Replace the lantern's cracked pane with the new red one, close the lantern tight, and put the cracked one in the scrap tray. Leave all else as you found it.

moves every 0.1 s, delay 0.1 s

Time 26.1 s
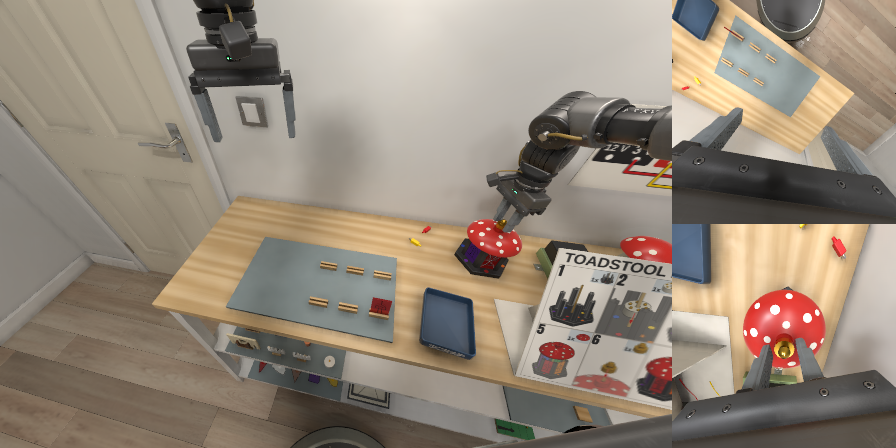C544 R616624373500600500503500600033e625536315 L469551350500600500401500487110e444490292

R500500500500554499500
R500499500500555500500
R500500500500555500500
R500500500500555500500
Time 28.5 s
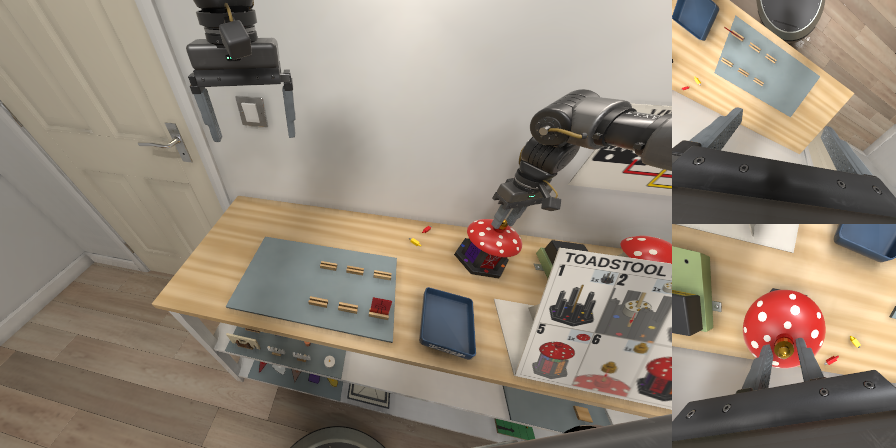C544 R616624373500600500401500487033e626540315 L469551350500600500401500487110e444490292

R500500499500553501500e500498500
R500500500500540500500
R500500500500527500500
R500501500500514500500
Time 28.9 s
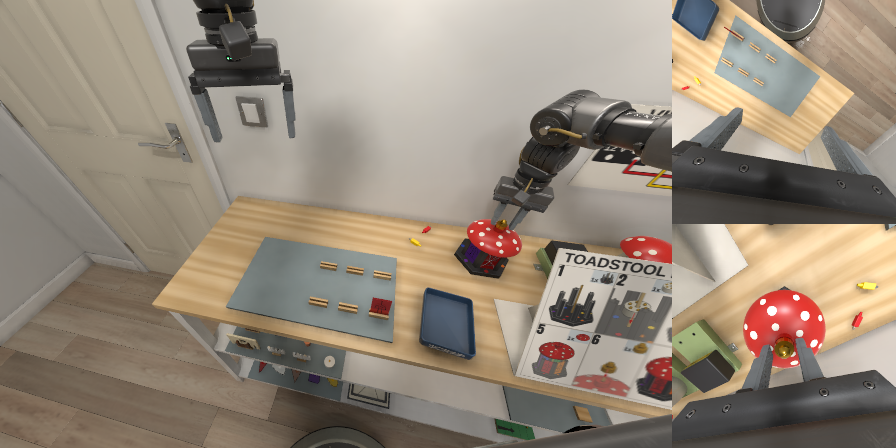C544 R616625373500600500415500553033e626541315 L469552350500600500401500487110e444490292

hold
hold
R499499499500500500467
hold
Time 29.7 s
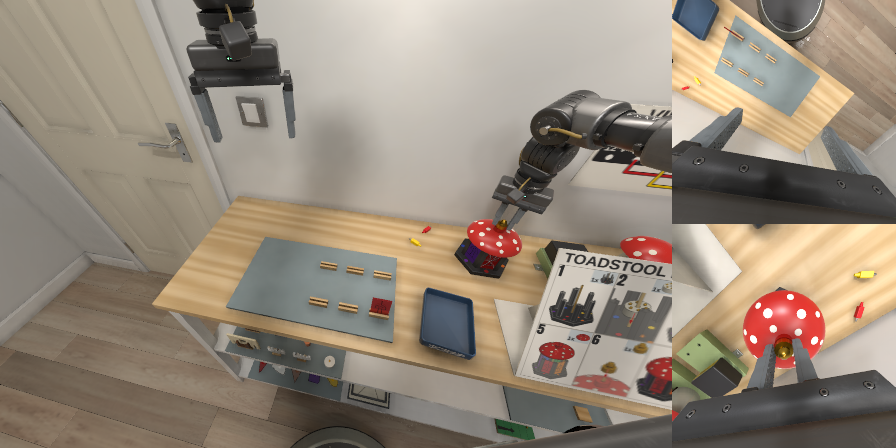C544 R616625373500600500417500556025e627541315 L469551350500600500401500487110e444490292

R500499500500482500500
R500499500500467500500
R500499500500454500500
R500499500500447500500e497491500
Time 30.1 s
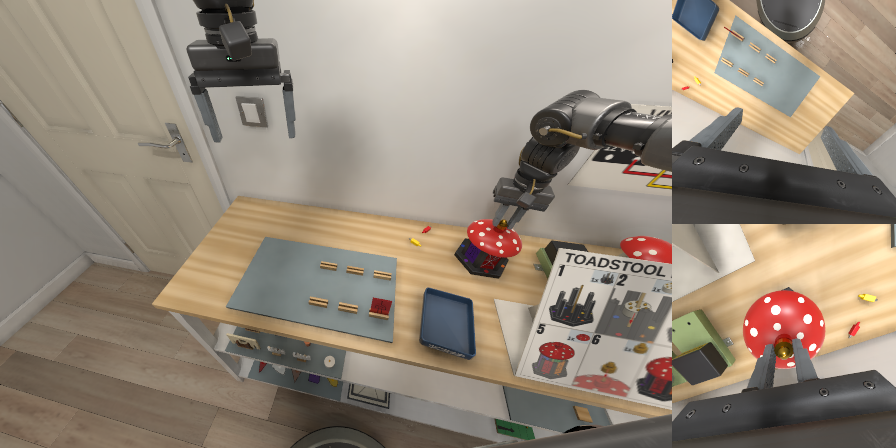C544 R616625373500600500401500517025e626540315 L469551350500600500401500487110e444490292

R500499500500446500500
R500499500500445500500
R500499500500445500500
R500499500500445500500
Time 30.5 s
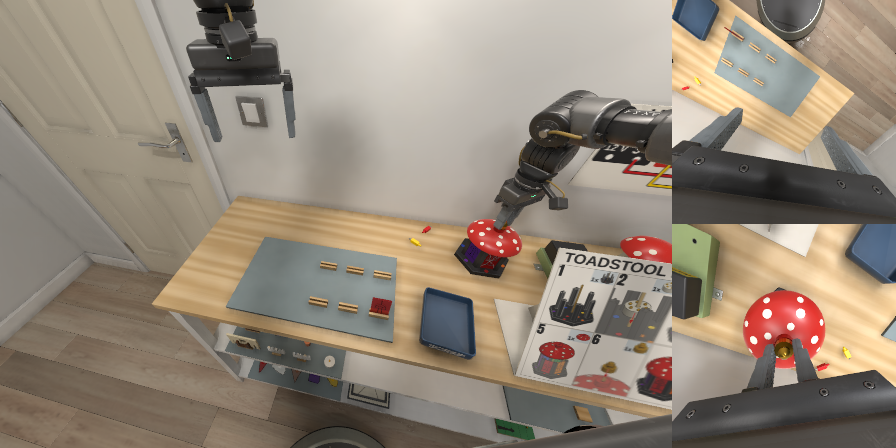C544 R616624373500600500417500444025e625537315 L469551350500600500401500487110e444490292

R500499500500444500500
R500499500500445500500e500500500
R499499500500446500500
R499499500500446500500e500500500
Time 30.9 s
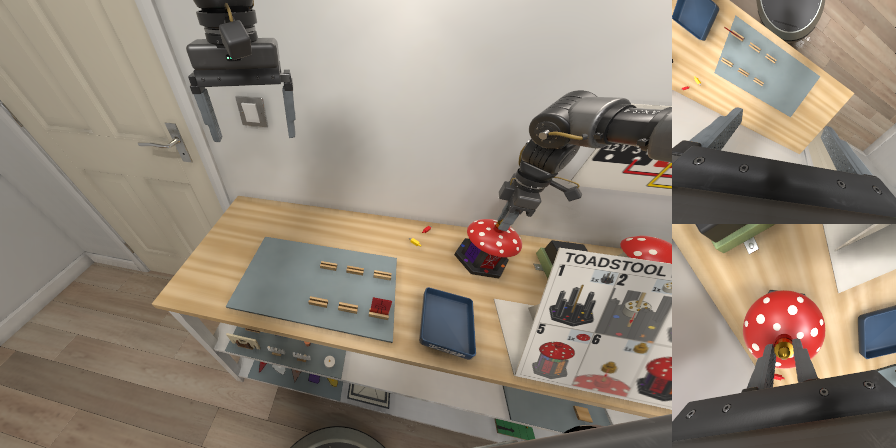C544 R616624373500600500472500404025e625536315 L469551350500600500401500487110e444490292

R499499500500445500500
R499499499500445500500e501502500
R499499499500446500500
R500499499500446500500e501501500
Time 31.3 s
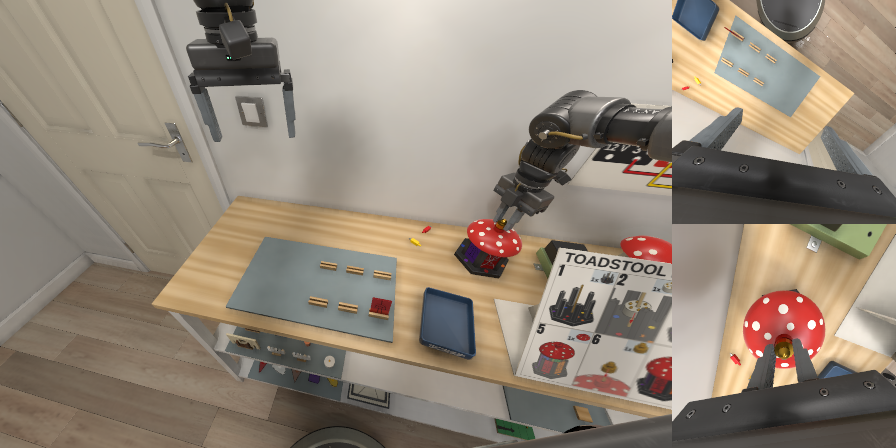C544 R616624373500600500555500417025e625536314 L469551350500600500401500487110e444490292

R500499499500445500500
R500499499500445500500e500502501
R500499499500445500500
R500499499500445500500e500502501
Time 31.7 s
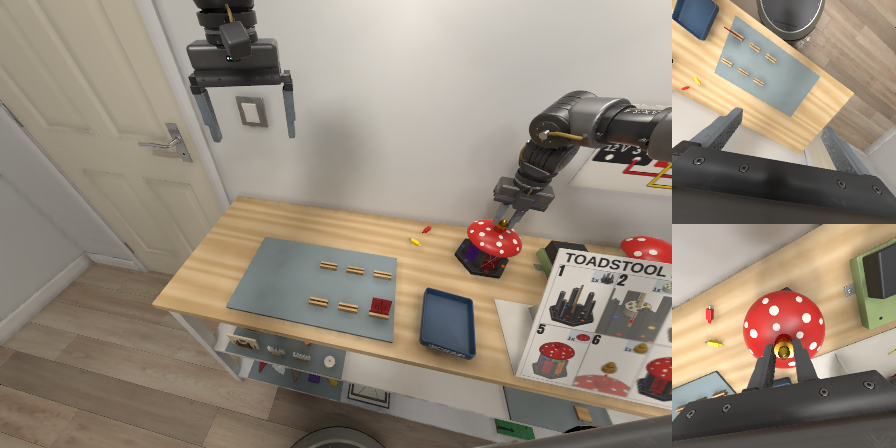C544 R616624373500600500598500479025e625536314 L469551350500600500401500487110e444490292

R500499499500445500500
R500499499500445500500e500502501
R500499499500445500500
R500499499500445500500e500500500
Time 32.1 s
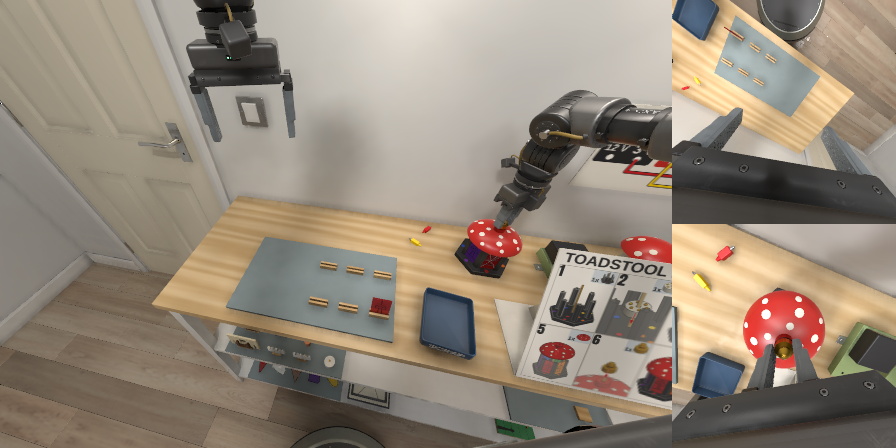C544 R616624373500600500585500553025e625536314 L469551350500600500401500487110e444490292

R500499499500445500500
R500499499500446500500e500500500
R501499499500445499500
R501499499500445500500
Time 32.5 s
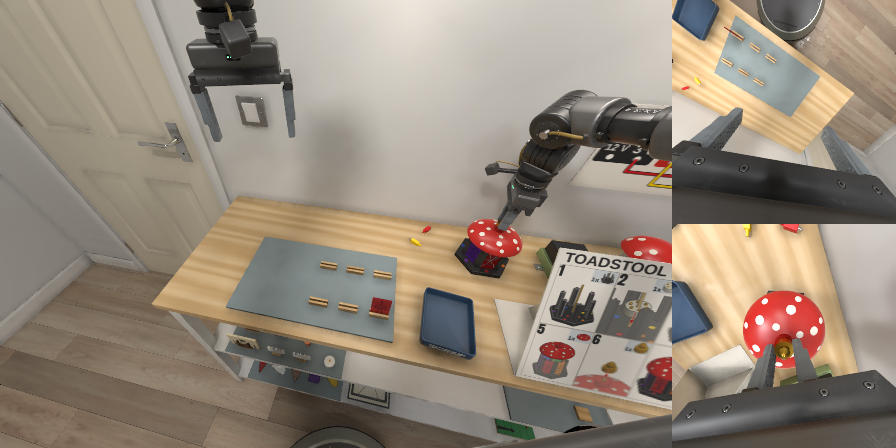C544 R616624373500600500522500597025e625535314 L469551350500600500401500487110e444490292

R501499499500449500500
R501499499500467500500
R501499500500487499500
hold
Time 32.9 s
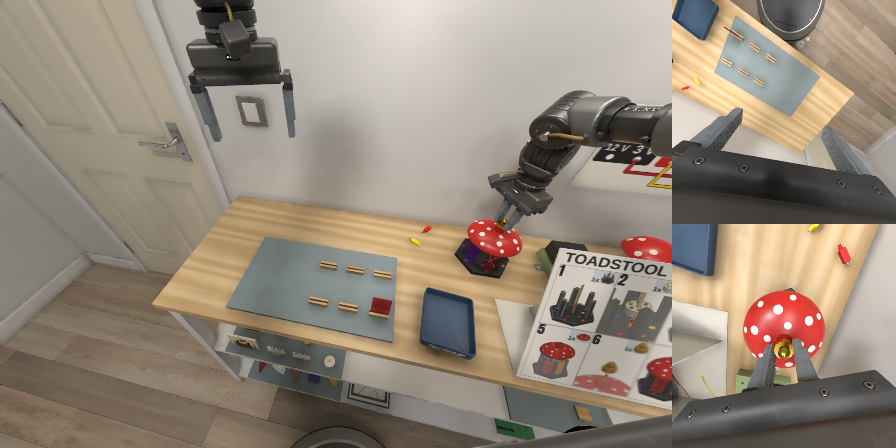C544 R616624373499600500475500597025e624533315 L469551350500600500401500487110e444490292

hold
R501499500500500500514
R501499500500500500508
hold
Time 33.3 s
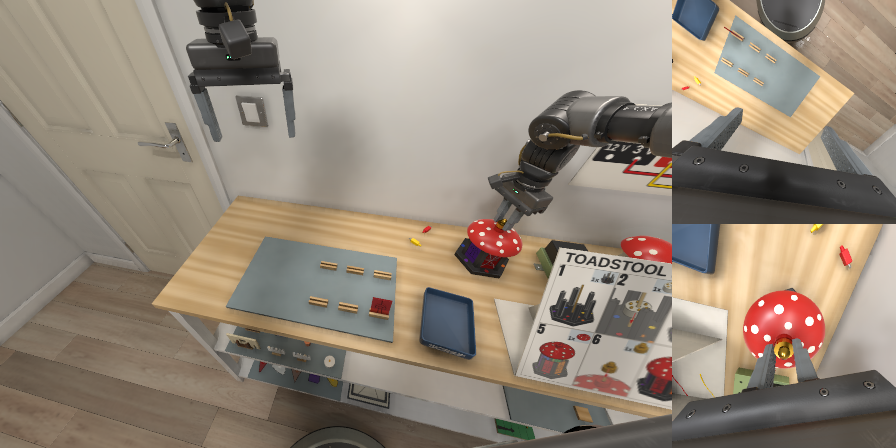C544 R616624373500600500474500596038e624533315 L469551350500600500401500487110e444490292

hold
hold
hold
R499500499500504500500
R500500499500522500500
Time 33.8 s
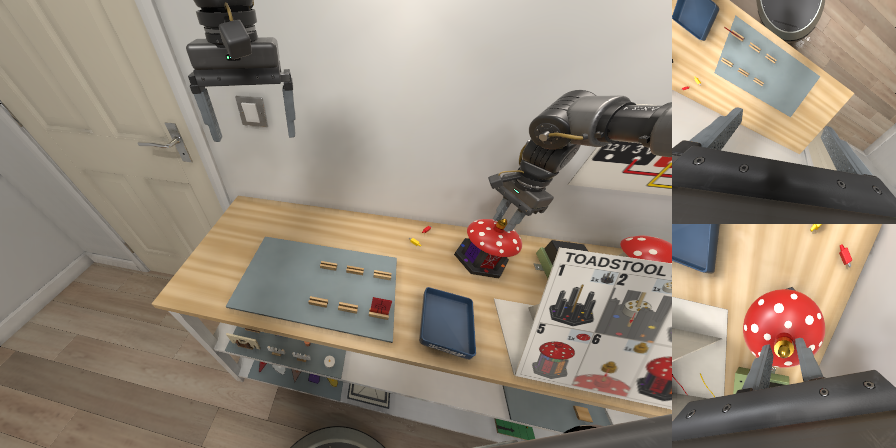C544 R616624373500600500474500597033e624533315 L469551350500600500401500487110e444490292

R500500500500541500500
R500500500500552500500
R500500500500555500500
R500500500500555500500
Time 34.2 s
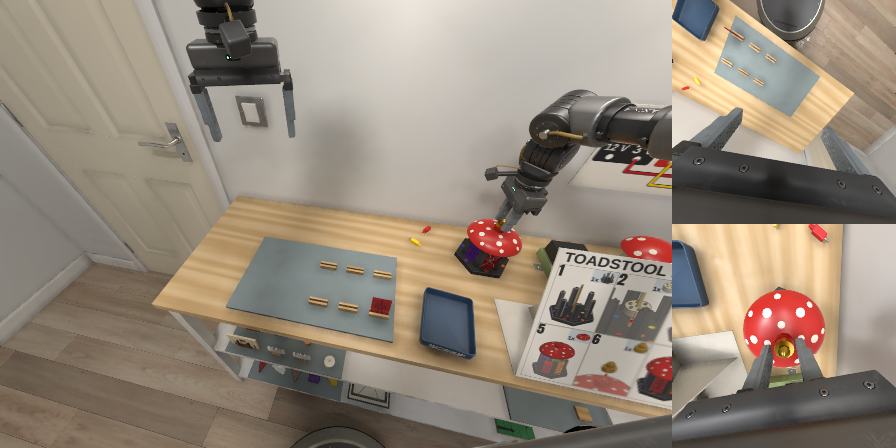C544 R616624373500600500522500598033e625536315 L469551350500600500401500487110e444490292

R499500500500554500500
R500500499500554499500
R500499500500554500500
R500500500500555500500e500500500
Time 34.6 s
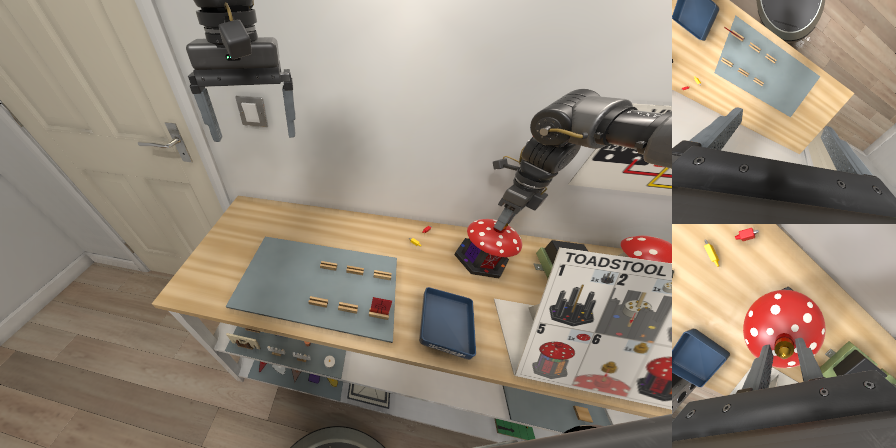C544 R616624373500600500589500546033e627540315 L469551350500600500401500487110e444490292

R500500500500554500500
R499499500500554500500e499499501
R499499500500555500500
R500500500500555500500e499499501
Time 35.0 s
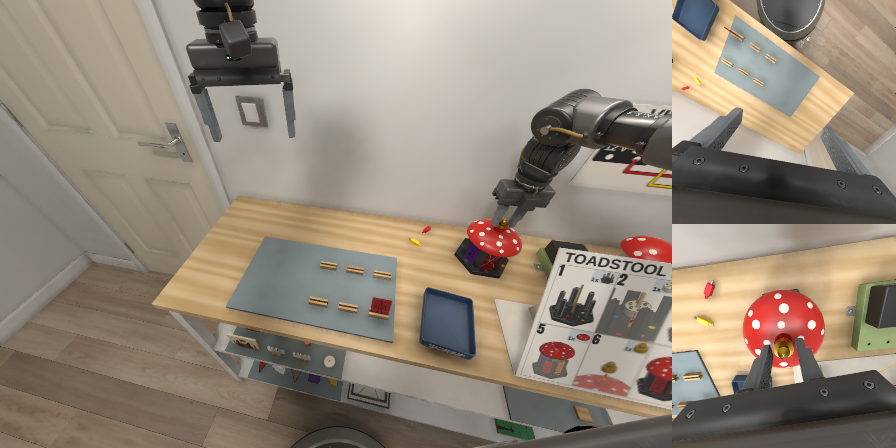C544 R616624373500600500598500480033e627540315 L469551350500600500401500487110e444490292

R500500499500555500500
R500500500500554500500e500500500
R500500500500555500500e499497500
R500500500500555500500
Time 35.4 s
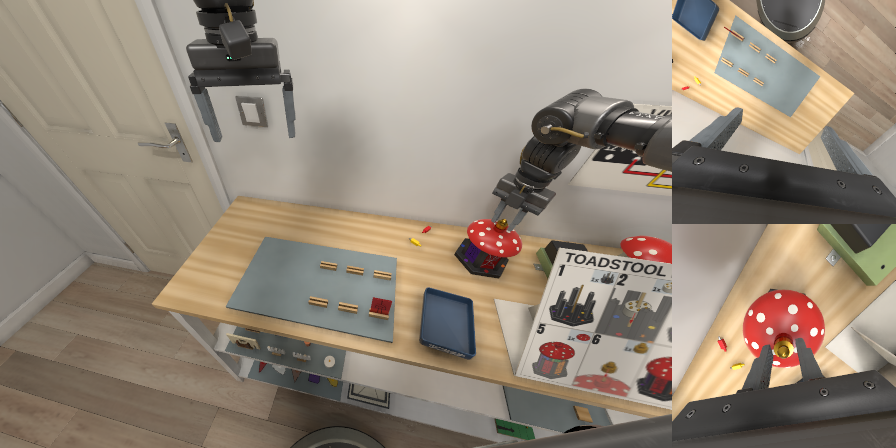C544 R616624373500600500547500412033e627540315 L469551350500600500401500487110e444490292

R499499499500554500500e500499500
R500500499500554500500
R500499500500555500500e498499502
R500500500499554500500e498498501
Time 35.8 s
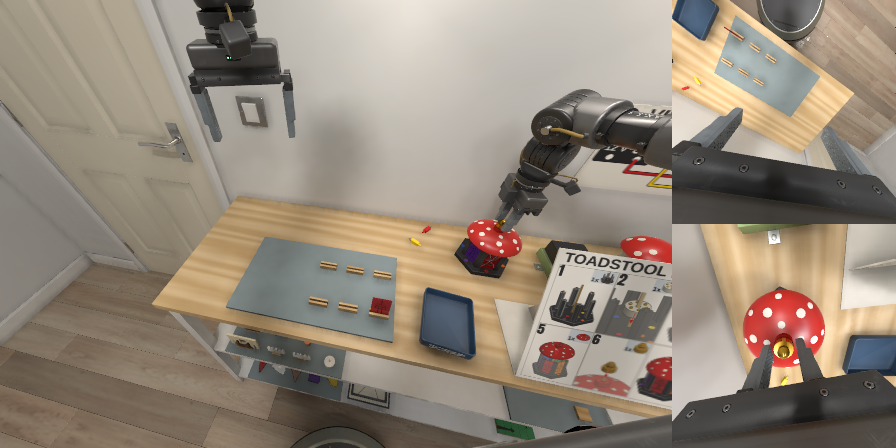C544 R616624373500600500482500402033e627540314 L469551350500600500401500487110e444490292

R499499500500554500500
R500500500500555500500e500500500
R501500500500555500500
R500500500500555500500e499497500
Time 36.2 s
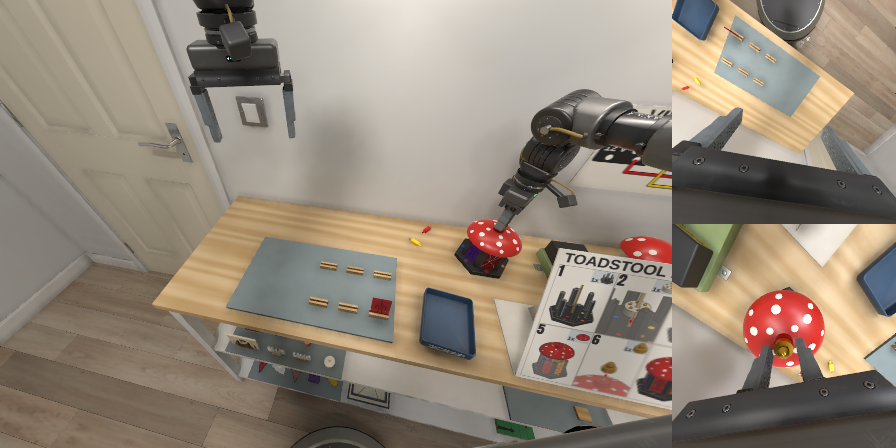C544 R616624373500600500413500451033e627541315 L469551350500600500401500487110e444490292

R500500499500554500500
R499499500500555500500e499498500
R500500500500553500500
R499500500500541500500e500500500
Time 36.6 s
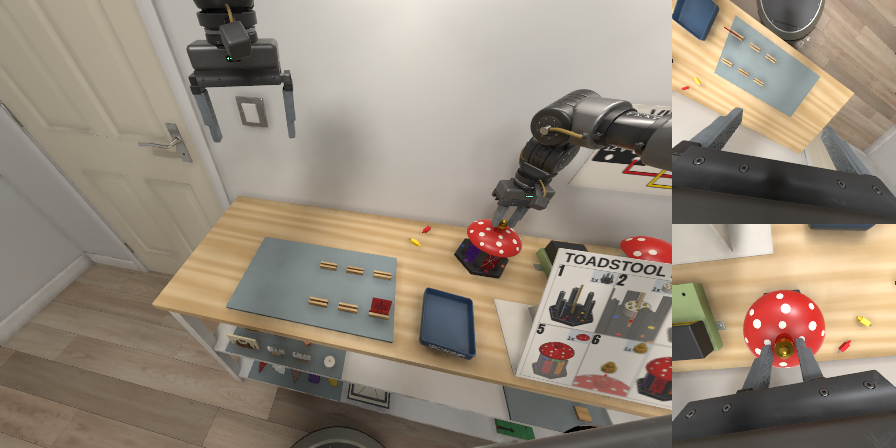C544 R616624373500600500403500526033e626540315 L469551350500600500401500487110e444490292

R500500499500527500500
R500500500500514500500
hold
hold
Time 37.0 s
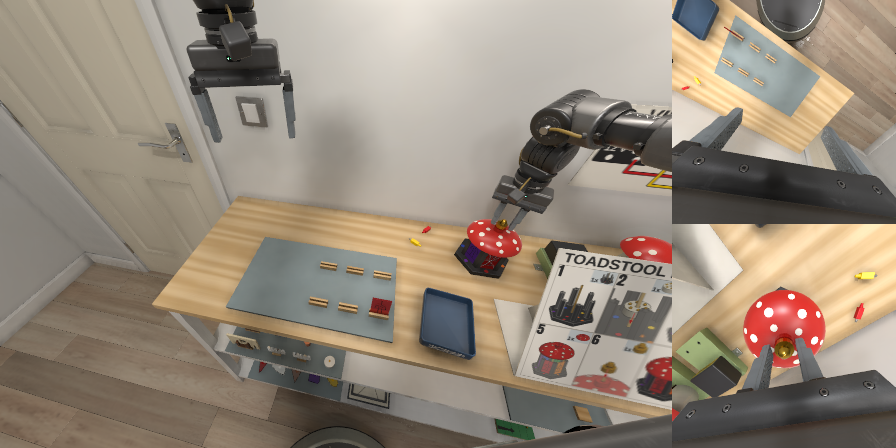C544 R616624373500600500418500557033e627541315 L469552350500600500401500487110e444490292

R499500500500499500467
hold
hold
hold
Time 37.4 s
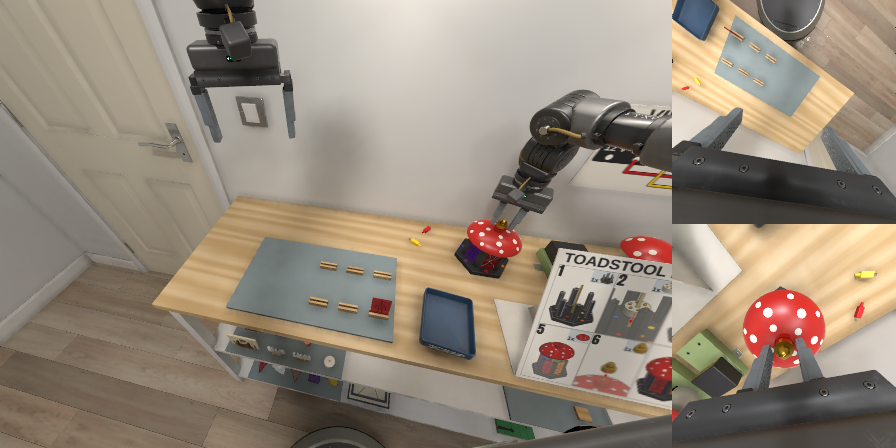C544 R616625373500600500418500557026e626541315 L469552350500600500401500487110e444490292

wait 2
R500499499500499500500
R500499499500492500500
R500498499500482500500
R500498499500467500500
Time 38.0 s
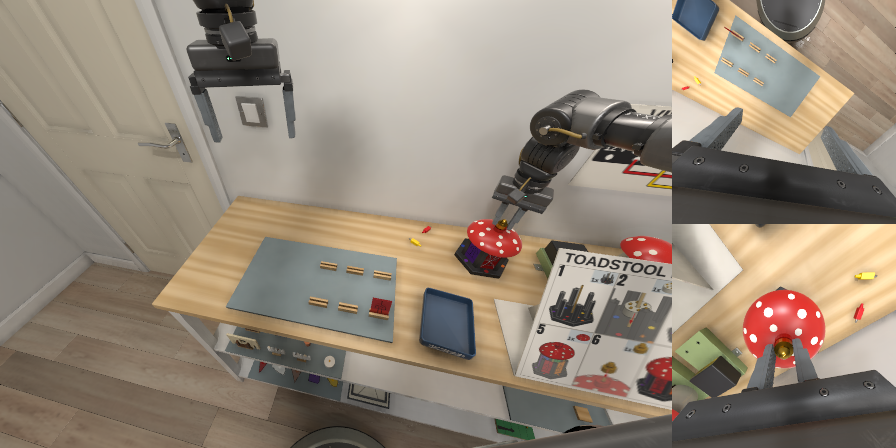C544 R616625373500600500414500550025e627541314 L469552350500600500401500487110e444490292

R500498499500454500500e498491499
R500498499500447500500
R500498499500445500500
R500498499500446500500
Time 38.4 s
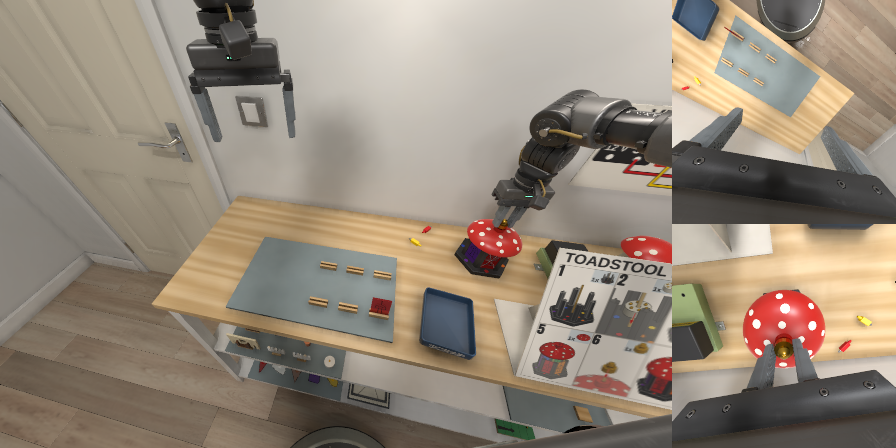C544 R616624373500600500400500497025e626538314 L469551350500600500401500487110e444490292

R500498499500446500500
R500498499500446500500
R500498499500445500500
R500498499500445500500e499499501
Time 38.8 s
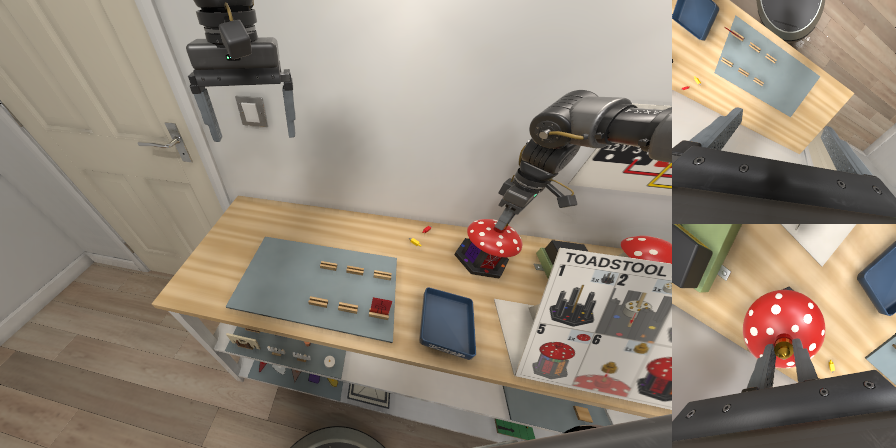C544 R616624373500600500430500429025e625536314 L469551350500600500401500487110e444490292

R500498499500445500500
R500498499500446500500e500502501
R500498499500446500500
R500498499500445500500e500502501
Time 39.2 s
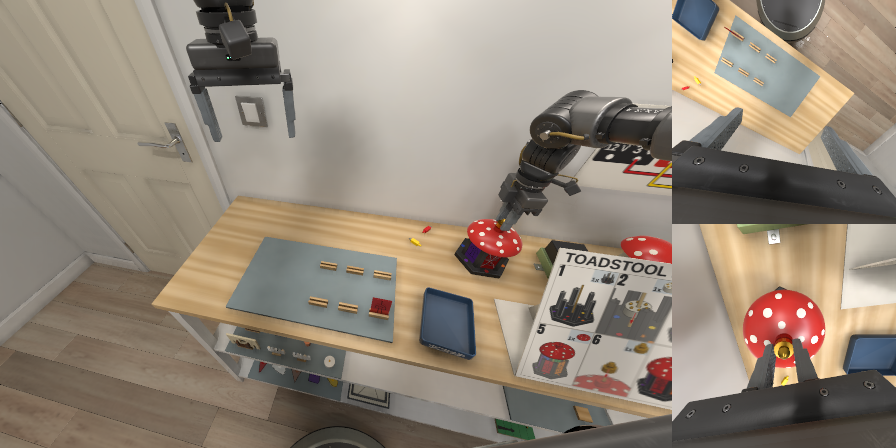C544 R616624373500600500500500400025e625535314 L469551350500600500401500487110e444490292

R500498499500444499500
R500498499500446500500e500502501
R500498499500446500500
R500498499500446500500e500500500
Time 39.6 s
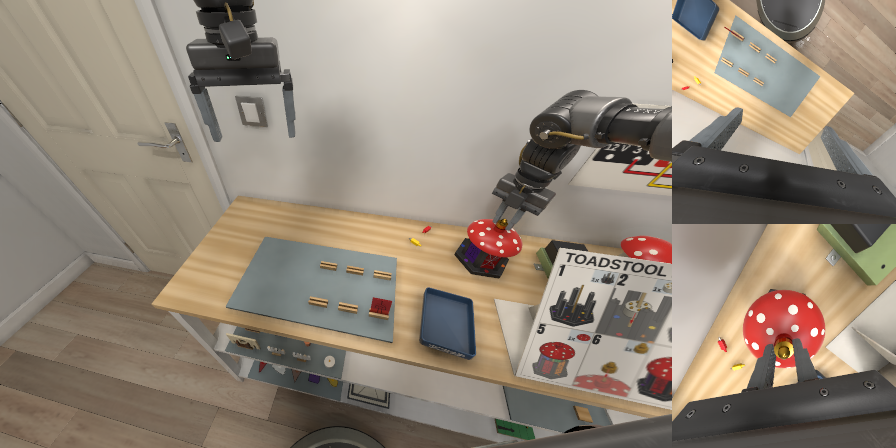C544 R616624373500600500570500429025e625536314 L469551350500600500401500487110e444490292

R500498499500445499500
R500498499500445500500e500501500
R500498499500445500500
R500498499500446500500e500500500
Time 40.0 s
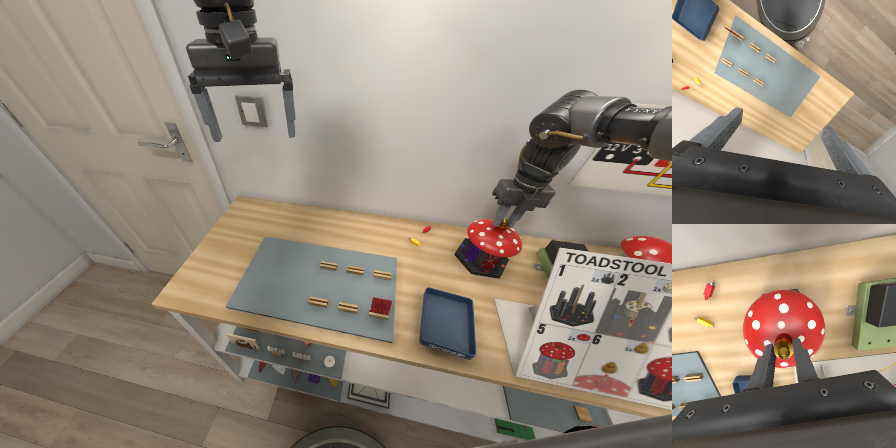C544 R616624373500600500600500509025e625536314 L469551350500600500401500487110e444490292

R500498499500446500500
R500499499500445500500e501500499
R500499499500445500500
R500499499500446500500e501501500
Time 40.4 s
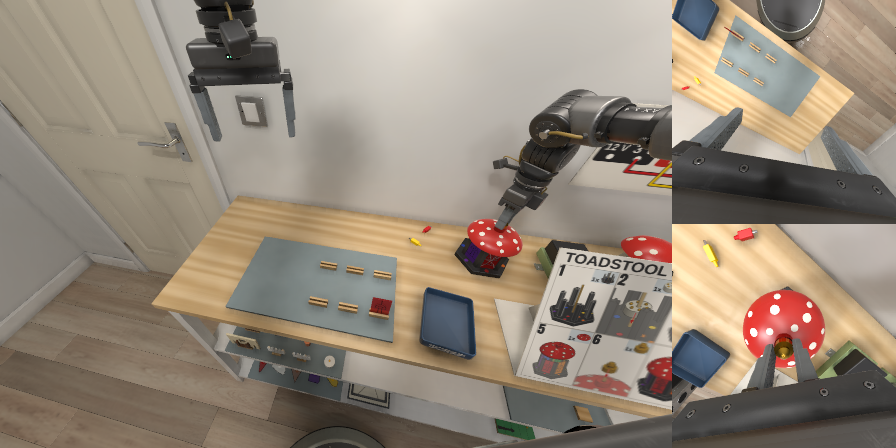C544 R616624373500600500565500576025e625535315 L469551350500600500401500487110e444490292

R500499499500446500500
R500499499500446500500
R500499499500448500500
R500499499500466500500
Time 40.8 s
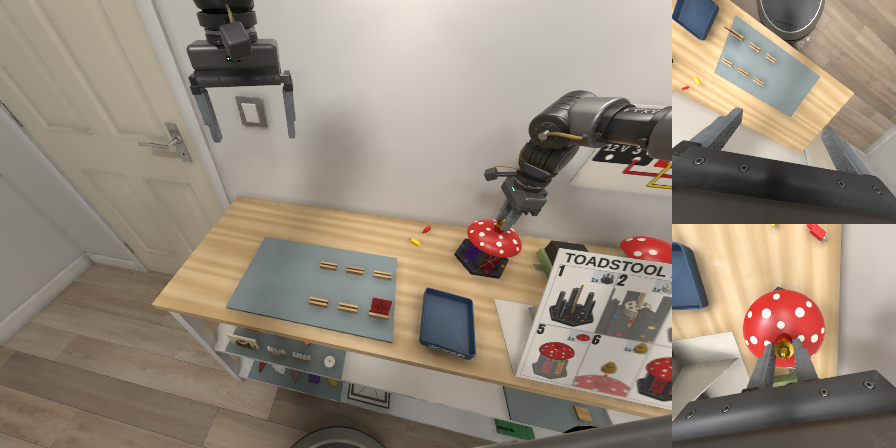C544 R616624373500600500504500600025e624535315 L469552350500600500401500487110e444490292

hold
R500499499500498500500
hold
hold
R500499499500500500515
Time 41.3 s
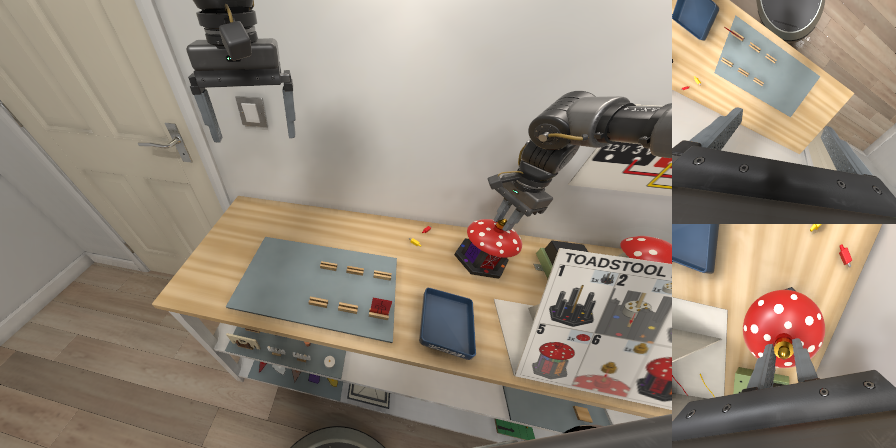C544 R616624373500600500474500597025e624533315 L469552350500600500401500487110e444490292

R500499499500500500508
hold
hold
R500499500500511500500
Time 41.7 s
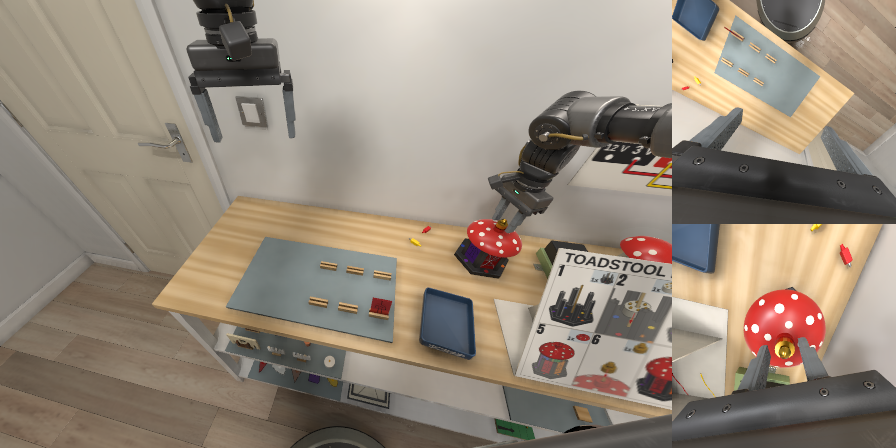C544 R616624373500600500474500597033e624533315 L469551350500600500401500487110e444490292

R500500501500531500500
R500500500500546500500
R500500500500552500500
R500499500500553500500
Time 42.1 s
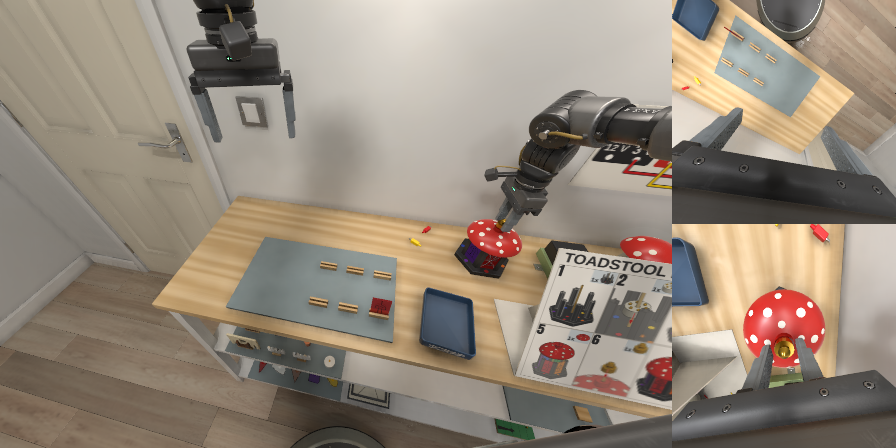C544 R616624373500600500529500596033e625536315 L469552350500600500401500487110e444490292

R499500500500552500500
R499500500500552500500
R500500500500552500500
R500500499500553500500
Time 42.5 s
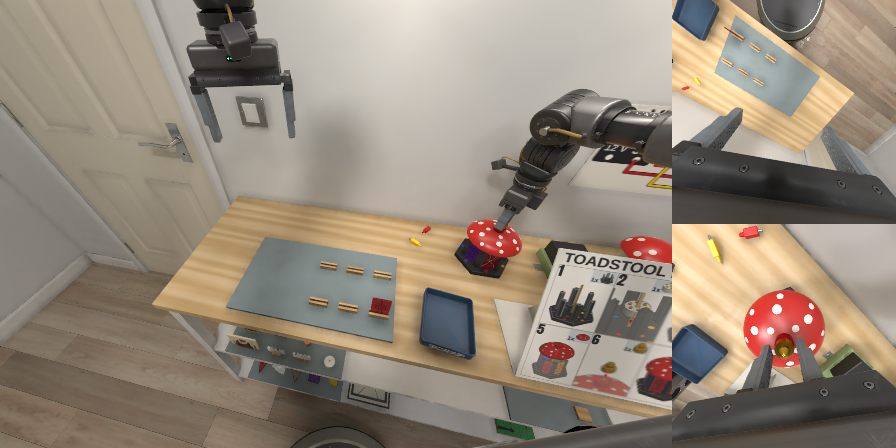C544 R616624373500600500581500559033e626539315 L469551350500600500401500487110e444490292

R500500499500553500500e500500500
R500500500500552500500
R499499500500552499500e499498500
R499499500500553500500e500497499
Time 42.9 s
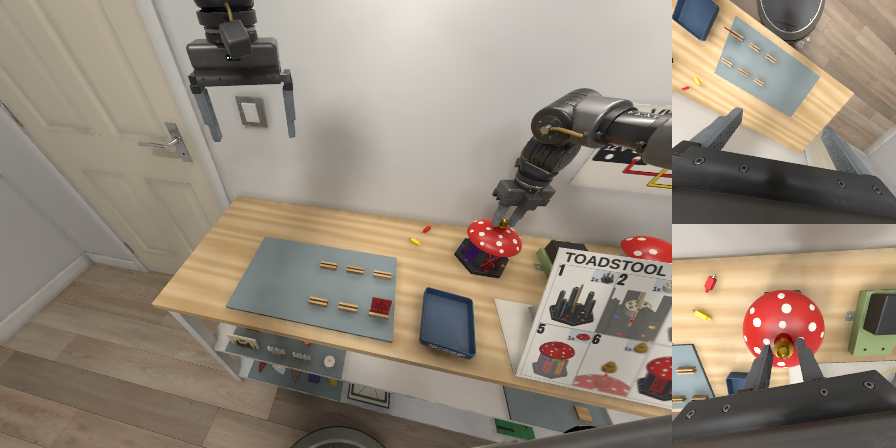C544 R616624373500600500599500488033e626540315 L469551350500600500401500487110e444490292

R499499500500552500500
R500500500500552500500e500500500
R501500499500552500500
R500499500500553500500e500497499
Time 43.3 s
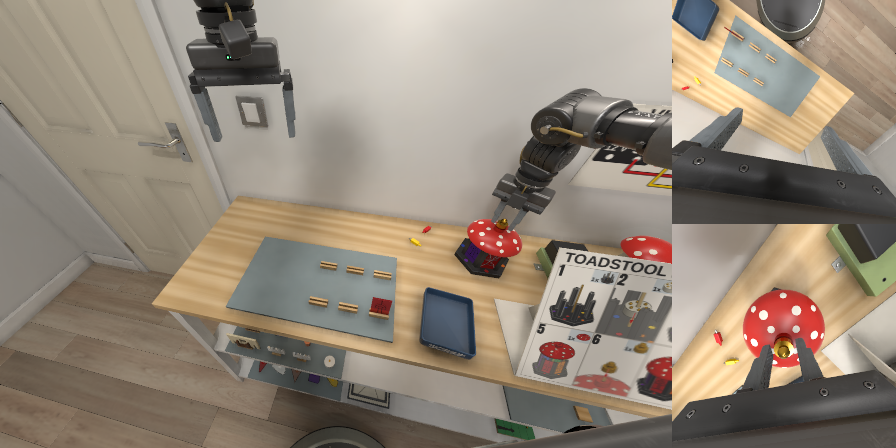C544 R616624373500600500565500424033e626540315 L469551350500600500401500487110e444490292

R500500500500553500500
R499500500500546500500
R500501499500533500500e500502501
R500500500500519500500
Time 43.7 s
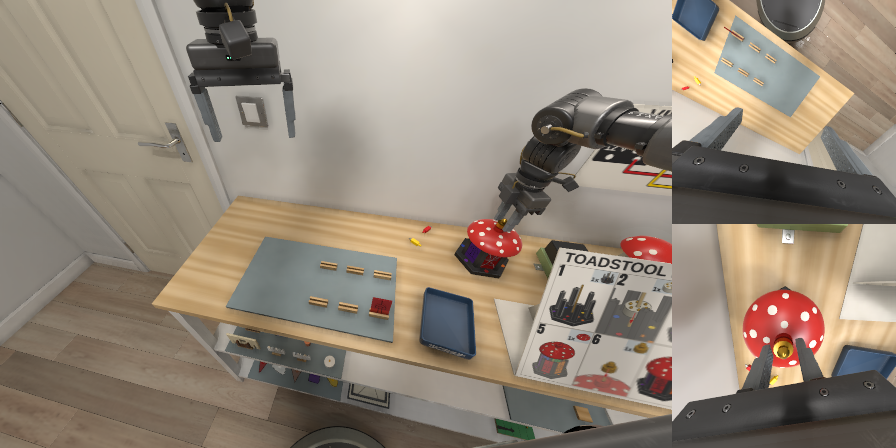C544 R616624373500600500498500400033e627541314 L469551350500600500401500487110e444490292

R500500500500508500500
hold
hold
R500499500500500500467
hold
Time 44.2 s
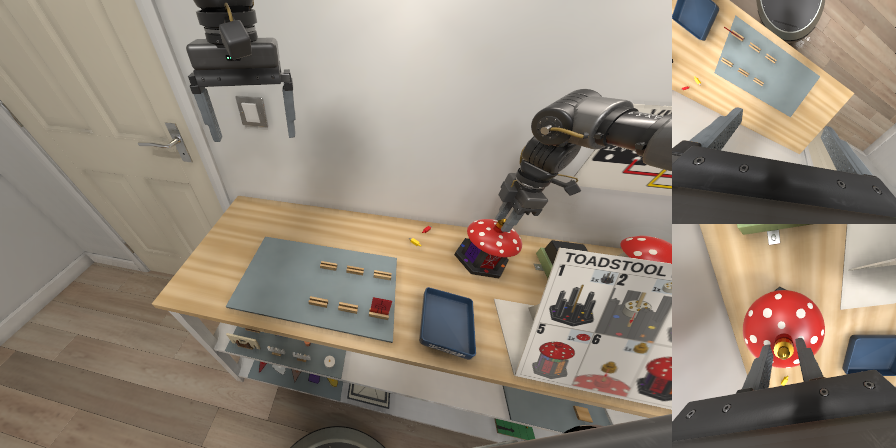C544 R616624373500600500491500400033e627540314 L469551350500600500401500487110e444490292

hold
hold
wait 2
R499499499500496500500
R499497499500488500500
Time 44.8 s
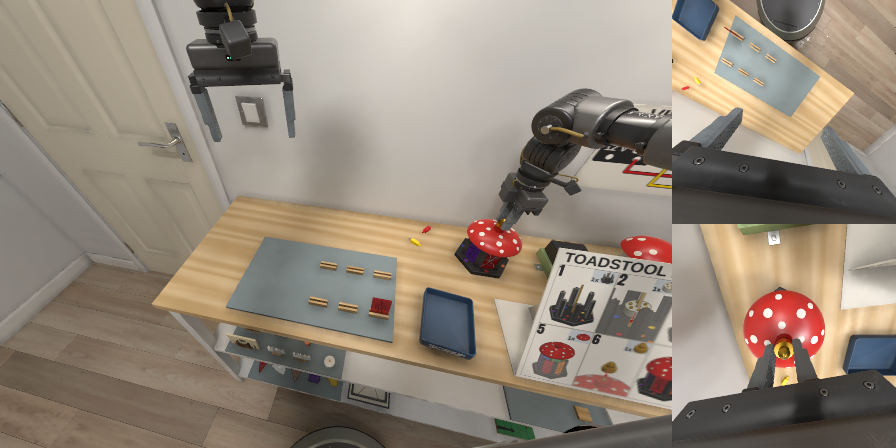C544 R616624373500600500491500400024e627540314 L469551350500600500401500487110e444490292

R499497499500475500500
R499496499500461500500e497490500
R499496499500451500500
R499496499500447500500
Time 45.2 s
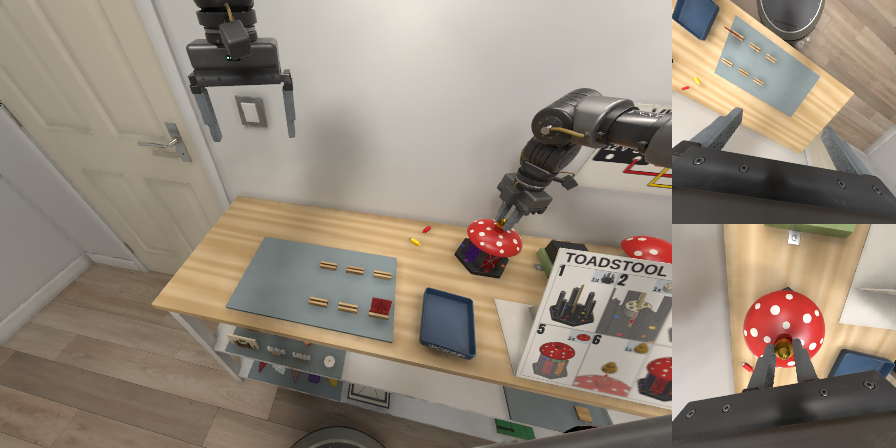C544 R616624373500600500523500403024e626539314 L469551350500600500401500487110e444490292

R499497499500447500500
R499497499500447500500
R499497499500447500500
R500497499500448500500e499497500
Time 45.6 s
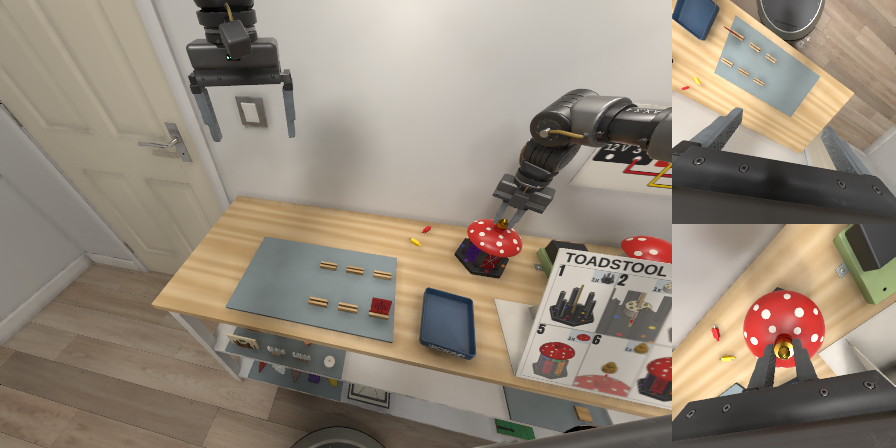C544 R616624373500600500588500453024e625535314 L469551350500600500401500487110e444490292

R500497499500448500500e501501499
R500497499500447500500
R500497499500448500500e500498499
R500497499500448500500
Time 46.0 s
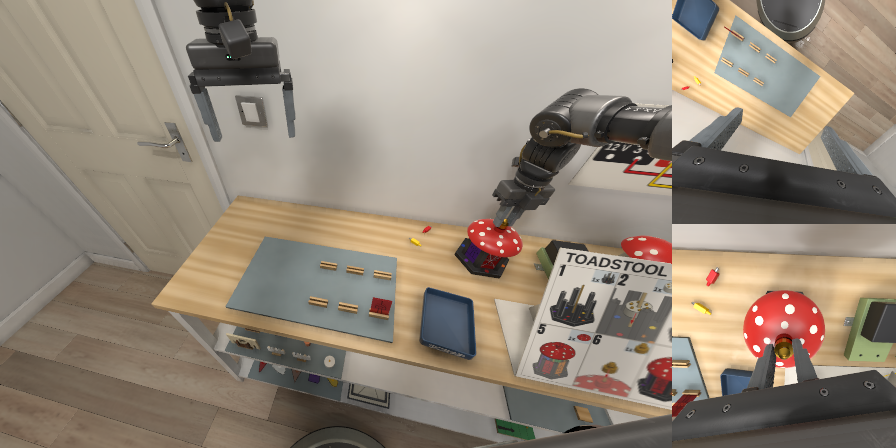C544 R616624373500600500597500524024e624535314 L469551350500600500401500487110e444490292

R500497499500447500500e501500499
R500497499500448500500
R500497499500448500500e501500499
R500497499500448500500
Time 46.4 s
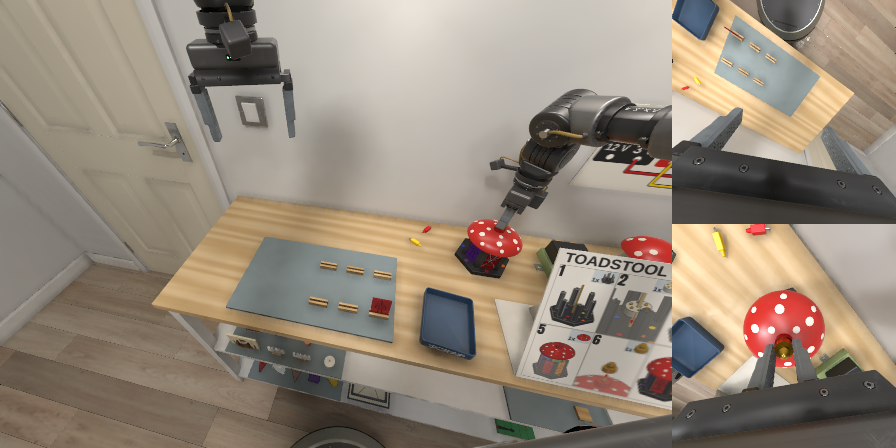C544 R616624373500600500555500584024e625535314 L469551350500600500401500487110e444490292

R501497499500448500500
R501497499500447500500
R500497499500459500500
R500500499500478500500
